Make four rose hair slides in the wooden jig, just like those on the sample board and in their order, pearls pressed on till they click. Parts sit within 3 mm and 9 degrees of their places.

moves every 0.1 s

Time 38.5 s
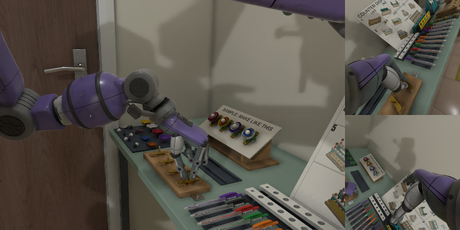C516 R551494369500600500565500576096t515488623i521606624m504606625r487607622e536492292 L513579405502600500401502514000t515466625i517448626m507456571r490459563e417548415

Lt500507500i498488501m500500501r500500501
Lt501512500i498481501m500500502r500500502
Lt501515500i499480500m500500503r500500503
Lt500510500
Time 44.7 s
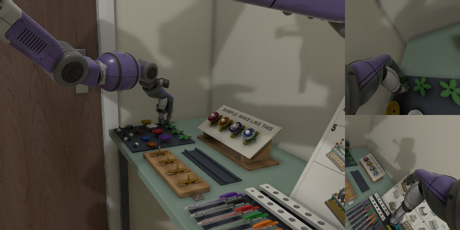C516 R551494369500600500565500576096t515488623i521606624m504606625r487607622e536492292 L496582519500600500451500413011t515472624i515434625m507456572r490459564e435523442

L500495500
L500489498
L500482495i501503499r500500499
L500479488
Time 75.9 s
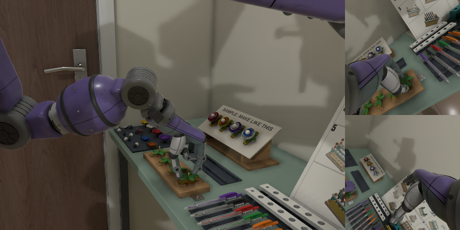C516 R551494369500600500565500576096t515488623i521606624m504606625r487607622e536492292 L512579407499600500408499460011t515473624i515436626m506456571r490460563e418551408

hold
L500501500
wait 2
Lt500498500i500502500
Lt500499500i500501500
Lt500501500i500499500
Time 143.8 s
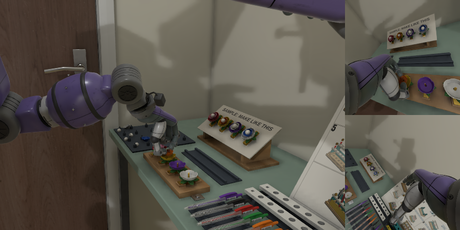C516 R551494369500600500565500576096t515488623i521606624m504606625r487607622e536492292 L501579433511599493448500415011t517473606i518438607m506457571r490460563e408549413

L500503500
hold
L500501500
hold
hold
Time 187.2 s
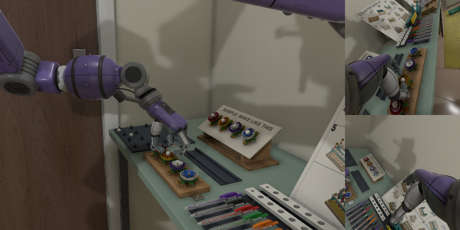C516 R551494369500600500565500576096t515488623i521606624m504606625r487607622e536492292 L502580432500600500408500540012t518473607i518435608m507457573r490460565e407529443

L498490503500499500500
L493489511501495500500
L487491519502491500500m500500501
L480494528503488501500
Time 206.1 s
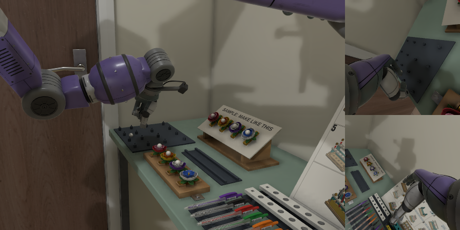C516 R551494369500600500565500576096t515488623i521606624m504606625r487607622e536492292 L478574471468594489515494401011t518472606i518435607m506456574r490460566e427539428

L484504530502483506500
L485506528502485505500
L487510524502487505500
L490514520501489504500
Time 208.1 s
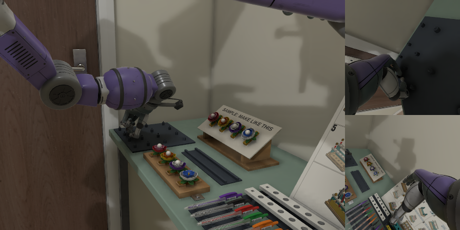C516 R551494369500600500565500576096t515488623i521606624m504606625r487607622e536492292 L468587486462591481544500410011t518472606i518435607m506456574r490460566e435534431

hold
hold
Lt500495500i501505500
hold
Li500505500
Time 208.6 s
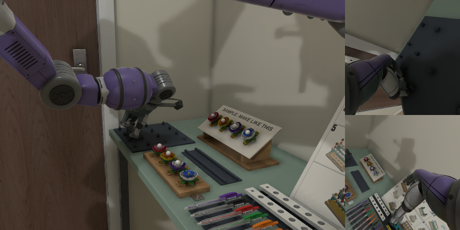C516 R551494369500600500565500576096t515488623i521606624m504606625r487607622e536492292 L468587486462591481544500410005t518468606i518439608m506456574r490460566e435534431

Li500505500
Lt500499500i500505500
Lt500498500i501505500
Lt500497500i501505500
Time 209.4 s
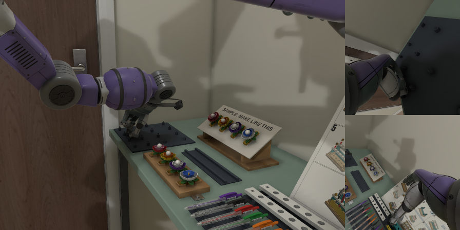C516 R551494369500600500565500576096t515488623i521606624m504606625r487607622e536492292 L468587486462591481544500410001t518466606i519443608m507456572r490460563e435534431

Lm500500497r500500497
Lm500500497r500500497
Lm500500497r500500497
L500499500
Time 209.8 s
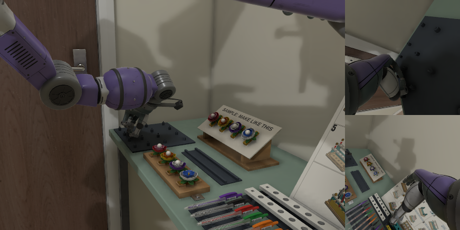C516 R551494369500600500565500576096t515488623i521606624m504606625r487607622e536492292 L468587486462591481544500410001t518466606i519443608m507456568r490460560e435534431

L500497500m500500497r500499498
L500494500
L500490500e496498505
L500489500m500499499r500499499
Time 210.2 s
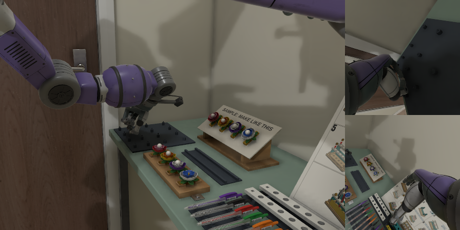C516 R551494369500600500565500576096t515488623i521606624m504606625r487607622e536492292 L468583486462591481544500410001t518466606i519443608m507456565r490459558e434534432

L500491500
L500495500
hold
hold
hold
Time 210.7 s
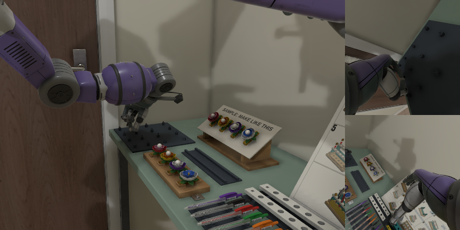C516 R551494369500600500565500576096t515488623i521606624m504606625r487607622e536492292 L468582486462591481544500410002t518466606i519443608m507455565r490458557e433534433

L501500499501500498500
L501499499501501496500
L501499499502502494500
L501500498502503492500
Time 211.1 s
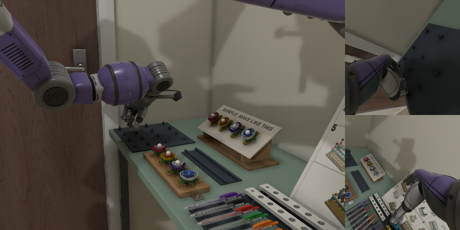C516 R551494369500600500565500576096t515488623i521606624m504606625r487607622e536492292 L469582485468593484543499410002t518466606i519443608m507455565r490458557e431535432

L501500497503503489500
L501500497504504487500
L501500497504505485500
L502500496504505484500
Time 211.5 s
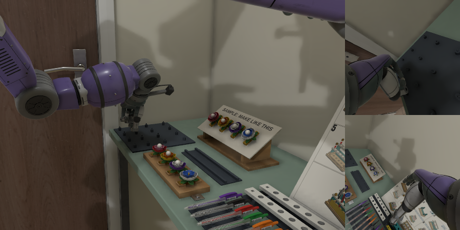C516 R551494369500600500565500576096t515488623i521606624m504606625r487607622e536492292 L470582484487599490536496407002t518466606i519443608m507455565r490458557e421540429

L502500496505505483500
L502500497505505484500
L502500497504505484500
L502500496505505484500
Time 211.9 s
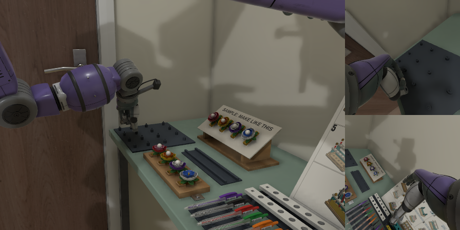C516 R551494369500600500565500576096t515488623i521606624m504606625r487607622e536492292 L472582483511599497527494404002t518466606i519443608m507455565r490458557e410544424

L501501496505505483500
L502501497505505483500
L502501497505505484500e473502488
L502501496505505484500
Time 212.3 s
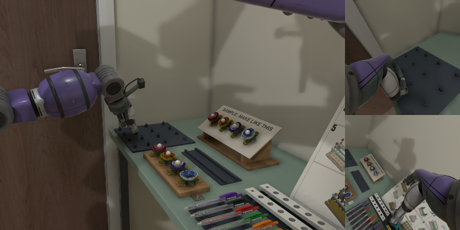C516 R551494369500600500565500576096t515488623i521606624m504606625r487607622e536492292 L474582482534594503519496402002t518466606i519443608m507455565r490458557e398546418

L502502496504506483500
L502503497504506483500
L501502497504505485500
L501503497504503488500
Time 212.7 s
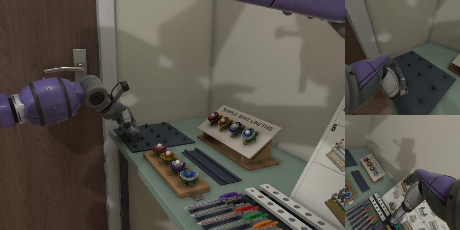C516 R551494369500600500565500576096t515488623i521606624m504606625r487607622e536492292 L476582480555583504510498401002t518466606i519443608m507455565r490458557e389547413

L501506499503502491500
L501509499502502494500
L500509499501501497500
L500507500
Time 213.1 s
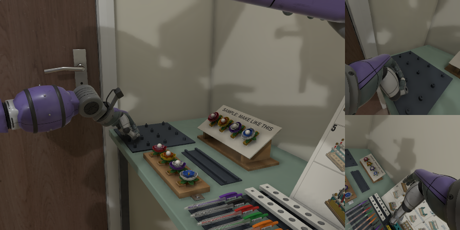C516 R551494369500600500565500576096t515488623i521606624m504606625r487607622e536492292 L476585480561579505508500400002t518466606i519443608m507455565r490458557e387547409

L501505500
L501504500
L501503500
hold
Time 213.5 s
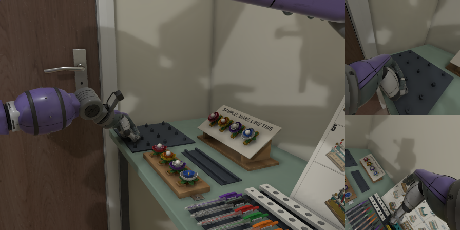C516 R551494369500600500565500576096t515488623i521606624m504606625r487607622e536492292 L477587480561579505508500400002t518466606i519443608m507455565r490458557e387548409

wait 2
Lt499498499i500502499
Lt500501500i500501500
Li500499500
Lt500502500i500498500
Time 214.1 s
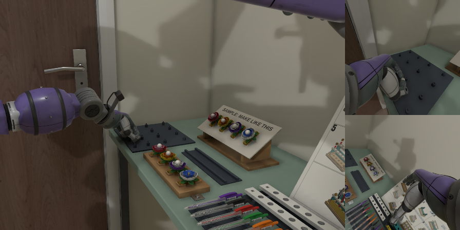C516 R551494369500600500565500576096t515488623i521606624m504606625r487607622e536492292 L477587480561579505508500400003t518467606i519443608m507455565r490458557e388548409

Lt500503500i500497500
Lt500505500i499493500m500501502r500501502
Li499493500m500501505r500501505
Lm500501507r500501506
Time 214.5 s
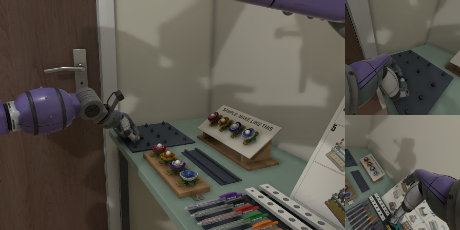C516 R551494369500600500565500576096t515488623i521606624m504606625r487607622e536492292 L477587480561579505508500400010t518472606i518436608m507456567r490459560e388548409

Lt499500500m500500506r500501505
Lr500501503
Lm500500502r500500502
hold
L500498501r500500501
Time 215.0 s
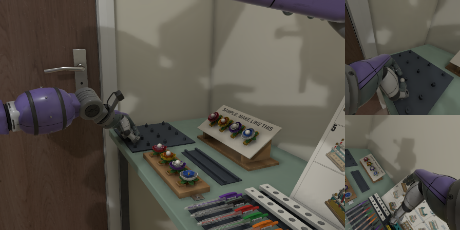C516 R551494369500600500565500576096t515488623i521606624m504606625r487607622e536492292 L477587480561579505508500400011t517472606i518434608m507456573r490460565e388548409

L500495500
L500492500500500501500
L501490500499500503500
L502491501499499506500
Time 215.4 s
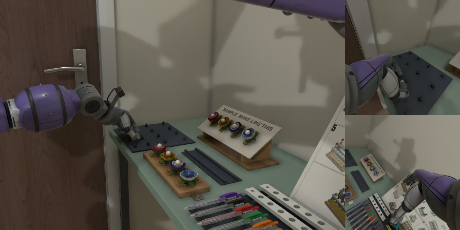C516 R551494369500600500565500576096t515488623i521606624m504606625r487607622e536492292 L477584480560580505508500400011t517472606i518434608m507456574r490460566e388547410

L502495500498498511500
L502497500497498514500
L502497500497498516500e517497518
L503497501496498517500
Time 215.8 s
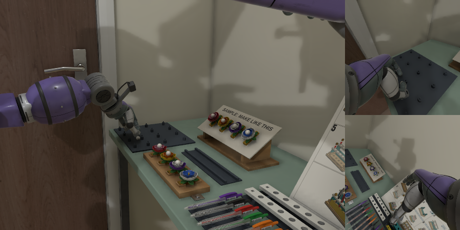C516 R551494369500600500565500576096t515488623i521606624m504606625r487607622e536492292 L477582480544590503511498401011t517472606i518434608m507456574r490460566e393547415

L503497501496497518500
L503498500496497517500
L503498500497498517500
L504499501496498518500
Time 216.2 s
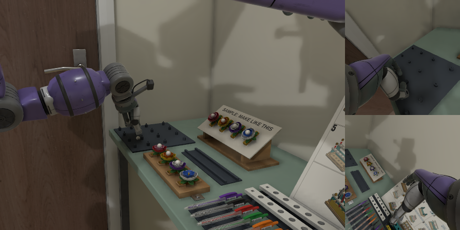C516 R551494369500600500565500576096t515488623i521606624m504606625r487607622e536492292 L477582480519598500516497401011t517472606i518434608m507456574r490460566e404545422

L504499501496497518500
L504499501496497518500
L503500501497498518500
L503500501497498517500
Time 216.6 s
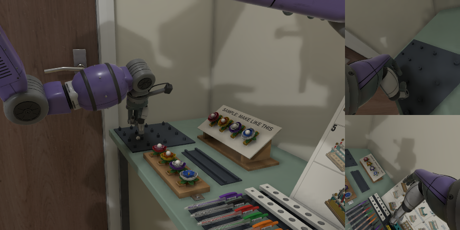C516 R551494369500600500565500576096t515488623i521606624m504606625r487607622e536492292 L477582481493600495521497402011t517472606i518434608m507456574r490460566e418542427

L504500500496498517500
L504500500496497517500
L504501501497497517500
L503501501497498517500
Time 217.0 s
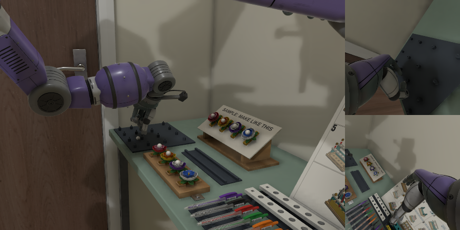C516 R551494369500600500565500576096t515488623i521606624m504606625r487607622e536492292 L478581480471595490525497403011t517472606i518434608m507456574r490460566e431537429

L503501501497498517500
L503501500497498514500
L502500500498499511500
L501500500498499509500
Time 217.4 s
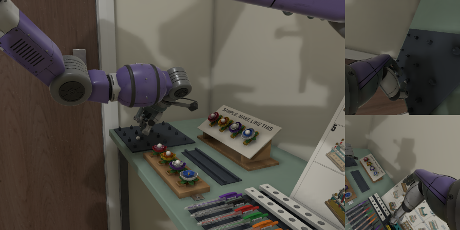C516 R551494369500600500565500576096t515488623i521606624m504606625r487607622e536492292 L478581480449585484529499404011t517472606i518434608m507456574r490460566e443531430

L501501501499499506500
L501501500499499504500
L500500500
hold
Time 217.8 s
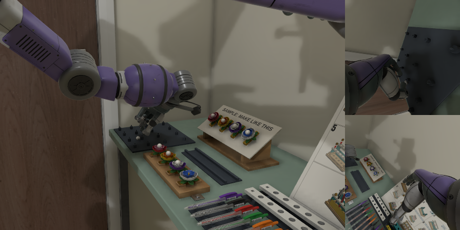C516 R551494369500600500565500576096t515488623i521606624m504606625r487607622e536492292 L478581480444581482530500405011t517472606i518434608m507456574r490460566e448528430

L500500500
hold
L499502500501499499500
L497504499501496499500
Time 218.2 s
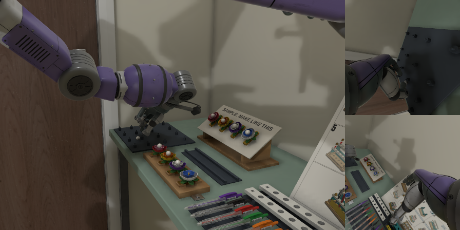C516 R551494369500600500565500576096t515488623i521606624m504606625r487607622e536492292 L478582480445581482531500405011t517472606i518434608m507456574r490460566e447528430

L495506499500494499500
L494507499500494499500
L494507498500496499500
L495507498
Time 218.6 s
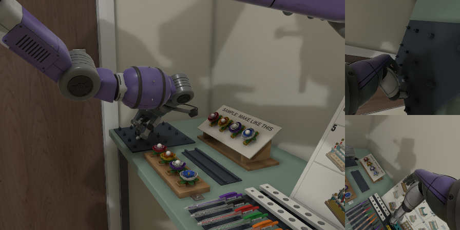C516 R551494369500600500565500576096t515488623i521606624m504606625r487607622e536492292 L475585480447582478538500408011t517472606i518434608m507456574r490460566e447529429

L496506498
L497504499
L498503499
hold
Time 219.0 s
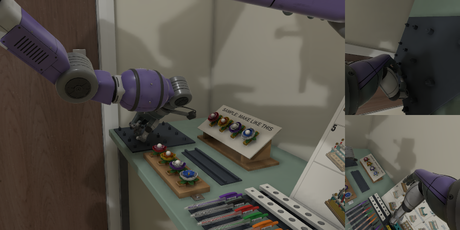C516 R551494369500600500565500576096t515488623i521606624m504606625r487607622e536492292 L474587479447582478538500408011t517472606i518434608m507456574r490460566e446530429

hold
hold
Lt500495500i500506499
hold
Li501505500
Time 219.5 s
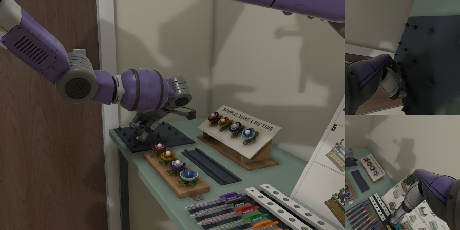C516 R551494369500600500565500576096t515488623i521606624m504606625r487607622e536492292 L474587479447582478538500408005t517468606i518439607m507456574r490460566e446530429

Li500505500
Lt500499500i500505500
Lt501498500i501505500
Lt500500499i500501499
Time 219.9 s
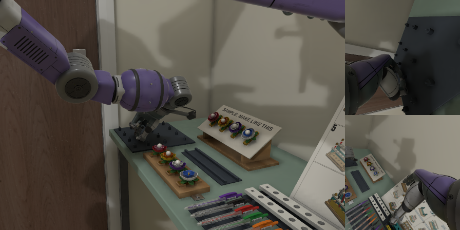C516 R551494369500600500565500576096t515488623i521606624m504606625r487607622e536492292 L474587479447582478538500408002t517467607i519443609m507456574r490460566e446530429

Lt501498498i501502498m500500498r500500498
Li501503498m500500497r500500497
Lt501496499i501504499m500500497r500500497
Lt500497499m500500497r500500497
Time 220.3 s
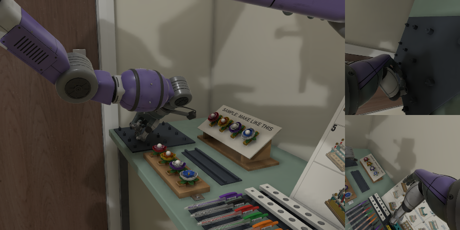C516 R551494369500600500565500576096t515488623i521606624m504606625r487607622e536492292 L474586479447582478538500408001t518466606i519443608m507456571r490460563e446530429

Li500504498m500500497r500500497
L500500500m500500497r500500497
L500498500m500500497r500499497
L500494500
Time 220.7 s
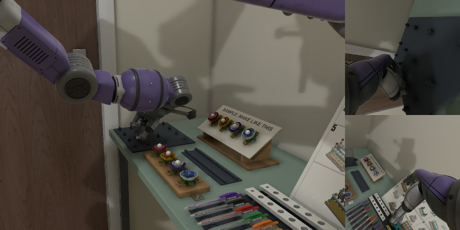C516 R551494369500600500565500576096t515488623i521606624m504606625r487607622e536492292 L475586479447582478538500408001t518466606i518444608m507456567r490459559e446530429

L500490500m500499498
L500489500m500499498r500499499
L499491501
L500495501
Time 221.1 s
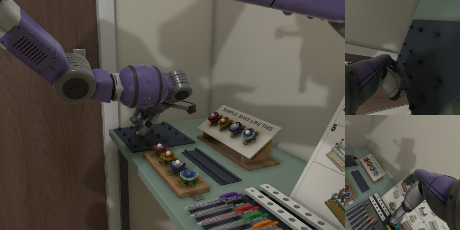C516 R551494369500600500565500576096t515488623i521606624m504606625r487607622e536492292 L474582479447582478538500408002t518466606i518444608m507455565r490458558e444530430

L500498500
hold
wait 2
L501500500500502499500
L502500500499504497500
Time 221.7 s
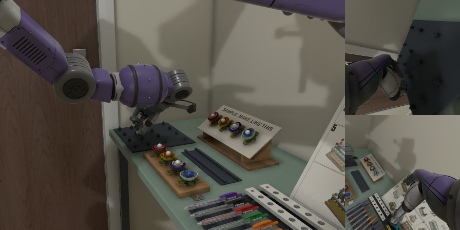C516 R551494369500600500565500576096t515488623i521606624m504606625r487607622e536492292 L475582479447582479537500407002t518466606i518444608m507455564r490458558e444530430

L502500499499506495500
L502500499498507493500
L503499499498510491500
L505499499498512489500e475509503
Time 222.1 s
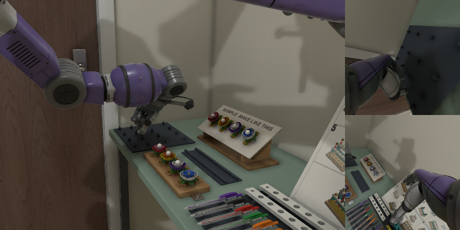C516 R551494369500600500565500576096t515488623i521606624m504606625r487607622e536492292 L476581479454587482526494404002t518466606i518444608m507455564r490458558e437534430

L505499499497513488500
L505499499497514488500
L505500499497514487500
L505500499497514487500
